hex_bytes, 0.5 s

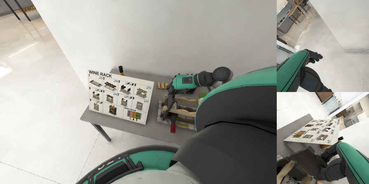R 192 415 331, -4 96 29, -98 -10 17, 8, tips 16 35 124, 23 58 126, 6 58 125, -10 43 56, -22 42 51. L -531 90 184, 0 100 0, 45 0 -89, 96, tips 15 12 123, 21 -106 124, 4 -106 125, -13 -107 122, -28 -104 102. Base. Head -27 50. Camera 657, 1 78 62, 100 -1 0

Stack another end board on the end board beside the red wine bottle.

7F580381C800800800FFF7EC801803800800800800800800800800800800800800800800800800800800000800800800800800800800800800800800800800800800800800800800800
